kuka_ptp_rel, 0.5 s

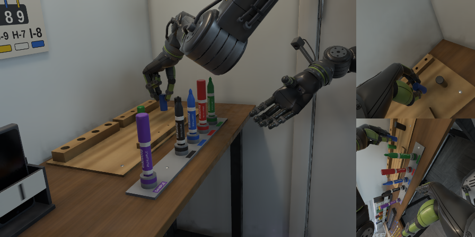R joints -22 11 -36 111 49 -38 77, 233 113 843, -6 100 8, 61 10 -79, 96, tips 15 -12 123, 21 106 124, 4 106 125, -13 107 122, -28 104 102. L joints 33 21 -44 85 8 -73 53, 562 154 813, 0 0 -100, -98 -20 0, 14, tips 15 -32 124, 24 -62 125, 7 -62 125, -10 -42 56, -22 -41 51. Torso joints 477. Camera -161 775 1045, 70 -65 -30, -70 -71 -6

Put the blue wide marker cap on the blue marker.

L: PTP_REL {A1 2.15, A2 1.16, A3 1.96, A4 6.21, A5 2.52, A6 -7.24, A7 -1.70}
L: GRIP(0.0)
